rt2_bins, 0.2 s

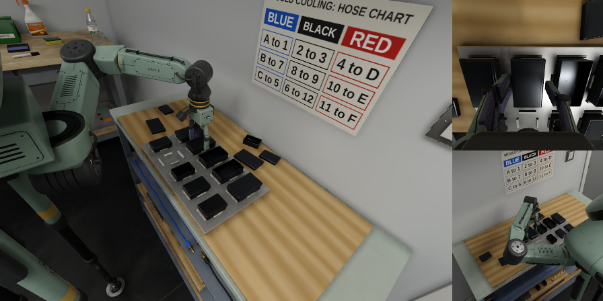R 612 49 908, 1 0 -100, 0 -100 0, 66. Base. Camera 280 -469 1392, 51 57 -65, 78 -62 7

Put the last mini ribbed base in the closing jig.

0 129 128 130 128 129 127 111 128 128 128
